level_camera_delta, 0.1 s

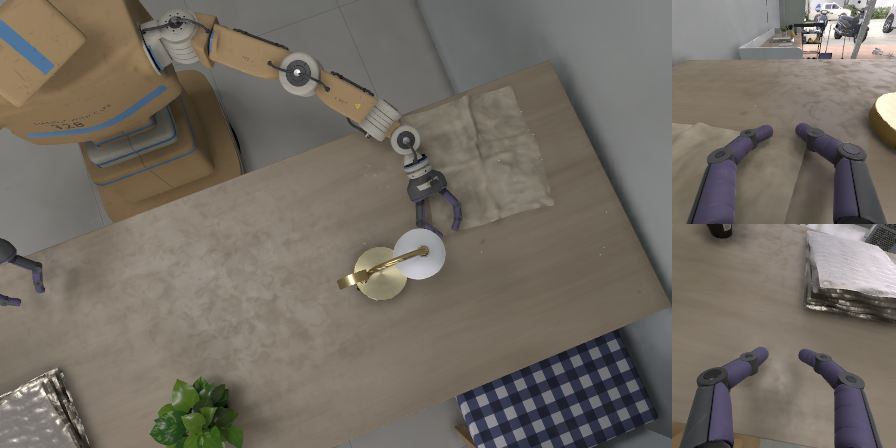R -652 1068 31, 27 74 -61, -85 -12 -51, 34, tips 0 -26 146, 0 25 147. L 260 1162 184, 44 36 -82, -88 0 -48, 25, tips 0 21 146, 0 -20 146. Camera 1937, 0 99 17, 100 0 0

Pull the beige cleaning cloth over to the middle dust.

R500500500500500500501i500500500 L501512499501501500501t500500500i500500500
